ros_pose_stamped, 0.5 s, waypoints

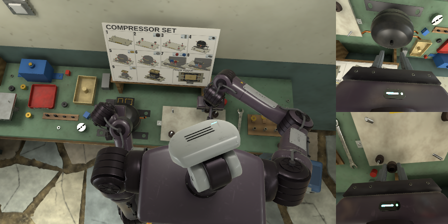R 428 -75 84, 7 0 -100, -1 100 0, 27. L 360 310 211, 41 0 -91, 0 100 0, 44. Base. Camera -20 76 1339, 32 2 -95, 6 -100 0
right_pose: {position: {x: 0.4280, y: -0.0749, z: 0.0836}, orientation: {x: -0.002, y: 0.999, z: 0.002, w: 0.036}}
right_gripper: {position: 0.0272}
left_pose: {position: {x: 0.3600, y: 0.3105, z: 0.2112}, orientation: {x: -0.001, y: 0.978, z: 0.000, w: 0.208}}
left_gripper: {position: 0.0443}
base: {forward: 0.0000, left: 0.0000, turn_left: 0.000}

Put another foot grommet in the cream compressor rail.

right_pose: {position: {x: 0.4288, y: 0.0810, z: 0.0837}, orientation: {x: -0.002, y: 1.000, z: -0.001, w: 0.001}}
right_gripper: {position: 0.0242}
left_pose: {position: {x: 0.3597, y: 0.3117, z: 0.2108}, orientation: {x: -0.001, y: 0.978, z: -0.001, w: 0.208}}
base: {forward: 0.0002, left: 0.0001, turn_left: 0.000}
